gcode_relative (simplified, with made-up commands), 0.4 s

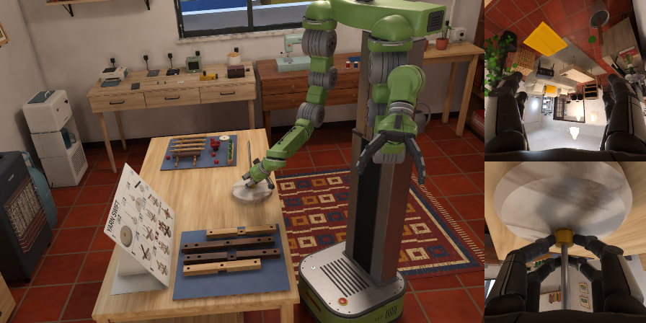R 451 -166 59, 17 -67 -72, 97 24 0, 23, tips 18 -20 147, 18 18 145, -18 5 141, -18 -5 141. L 394 576 469, 55 47 -70, -65 76 0, 126, tips 18 74 147, 18 -74 147, -18 -74 147, -18 74 147. Base. Camera 1061 1239 1032, -33 -80 -50, -90 42 -7

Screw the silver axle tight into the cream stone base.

T1 G91 G1 X-2.2 Y-0.3 Z-1.1 A-0.2 B-0.3 C-14.2 S7.6
T1 M100 (thumb) -0.1 -1.2 0.2
T1 M100 (index) -1.0 1.6 0.8
T1 M100 (middle) 0.0 1.0 0.4
T1 M100 (ring) 0.0 -1.8 1.6
T2 G91 G1 X0.1 Y-0.3 Z0.1
